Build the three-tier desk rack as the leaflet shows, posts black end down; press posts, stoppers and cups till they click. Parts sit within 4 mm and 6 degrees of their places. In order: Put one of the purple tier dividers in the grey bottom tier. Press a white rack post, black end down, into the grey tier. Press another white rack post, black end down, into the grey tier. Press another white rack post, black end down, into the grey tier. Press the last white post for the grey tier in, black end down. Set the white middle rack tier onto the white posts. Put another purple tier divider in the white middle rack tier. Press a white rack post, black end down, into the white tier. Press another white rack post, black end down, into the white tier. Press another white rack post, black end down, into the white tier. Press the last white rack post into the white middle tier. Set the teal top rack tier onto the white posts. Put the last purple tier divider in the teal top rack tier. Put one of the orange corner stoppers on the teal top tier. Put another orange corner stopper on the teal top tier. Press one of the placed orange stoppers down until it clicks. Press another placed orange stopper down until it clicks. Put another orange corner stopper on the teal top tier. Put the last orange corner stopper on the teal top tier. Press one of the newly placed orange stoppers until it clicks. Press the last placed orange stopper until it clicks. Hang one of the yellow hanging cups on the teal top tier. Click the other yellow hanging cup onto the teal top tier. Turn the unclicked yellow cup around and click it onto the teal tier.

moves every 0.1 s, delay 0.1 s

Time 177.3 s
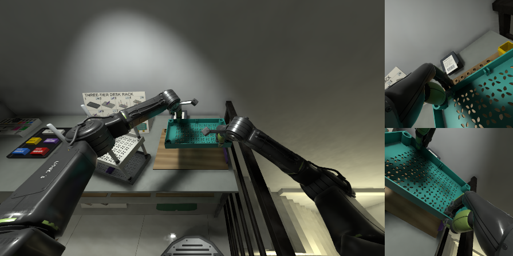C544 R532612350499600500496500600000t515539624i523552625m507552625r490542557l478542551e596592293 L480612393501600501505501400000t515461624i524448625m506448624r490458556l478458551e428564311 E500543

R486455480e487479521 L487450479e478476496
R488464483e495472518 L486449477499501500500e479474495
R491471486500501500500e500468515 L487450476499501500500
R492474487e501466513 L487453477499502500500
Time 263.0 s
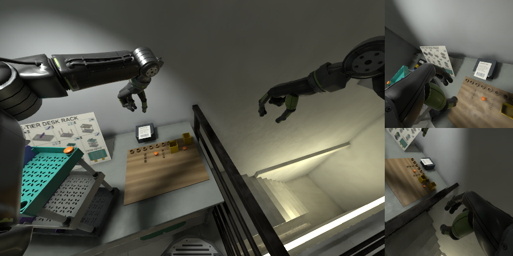C544 R566567338500600500435500576035t515522624i524572625m506572625r490541566l479539559e628549268 L442580366500600500597500477035t515478624i523428625m506428625r490460566l478461559e417526302 E500543

L500515504500484500500
L500525503500487500500
L499534503500492500500
L498534501500496500500
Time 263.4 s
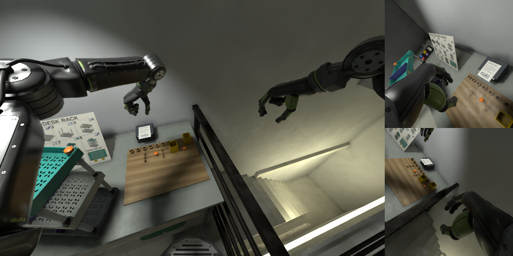C544 R566566338500600500435500576035t515522624i524572625m506572625r490541566l479539559e627549268 L443589368500600500600500499035t515478624i523428625m506428625r490460566l478461559e422532306 E500543

L498530499
L499528498
L499528497
L499528498e509514506
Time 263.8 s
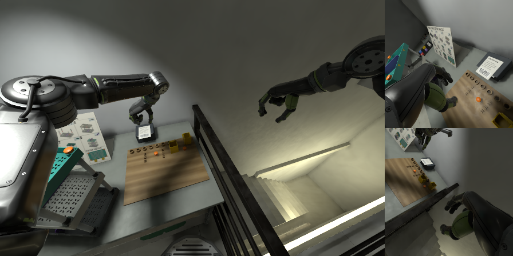C544 R566566338500600500435500576035t515522624i524572625m506572625r490541566l479539559e628549268 L443602368500600500600500501035t515478624i523428625m506428625r490460566l478461559e422539308 E500543

L499528499
L500528499
L499529499
L498529499
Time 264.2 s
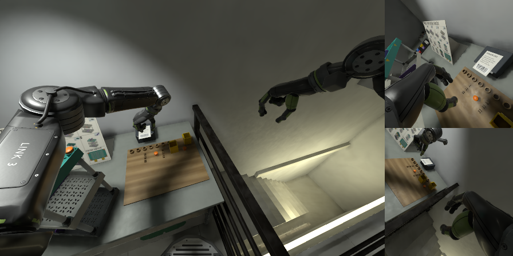C544 R566566338500600500435500576035t515522624i524572625m506572625r490541566l479539559e627549268 L443615368500600500600500501035t515478624i523428625m506428625r490460566l478461559e424545309 E500543

L499528499
L500528499
L500530500
L499539500
